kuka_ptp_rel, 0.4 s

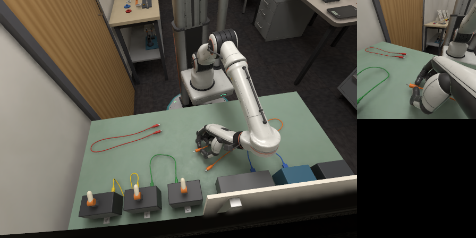R joints 3 37 73 -83 134 136, 586 -210 27, 5 -57 -82, -100 -7 -1, 0, tips 24 52 154, 26 79 157, 9 64 89, -14 61 80, -32 59 72. Torso joints 287. Base. Camera 885 -325 748, -56 8 -82, 27 96 -9

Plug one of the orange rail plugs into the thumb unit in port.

PTP_REL {A1 4.63, A2 -11.48, A3 15.04, A4 1.67, A5 -19.53, A6 7.21}
GRIP(0.2)
SET_thumb({thumb_x 0.6, thumb_y -0.5, thumb_z 0.6})
SET_index({index_x -0.4, index_y 1.5, index_z 1.0})
SET_ring({ring_x 0.1, ring_y -0.4, ring_z 1.5})
